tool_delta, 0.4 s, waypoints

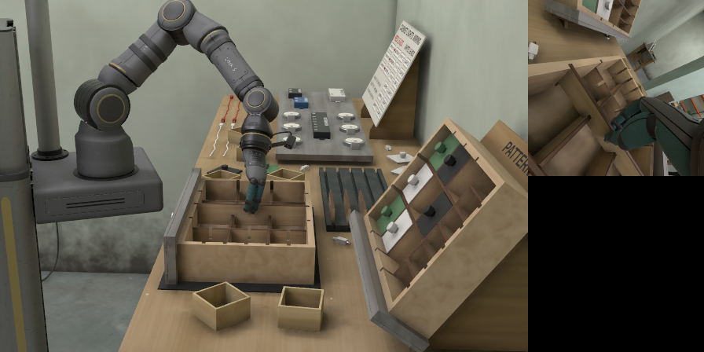R -19 521 1342, -18 98 1, 4 1 -100, 0, tips 13 33 104, 17 45 104, 3 44 104. Base. Camera 593, 0 32 95, 100 -1 0

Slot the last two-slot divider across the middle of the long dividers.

R499499497503500499500t505539475i499477487m501484489
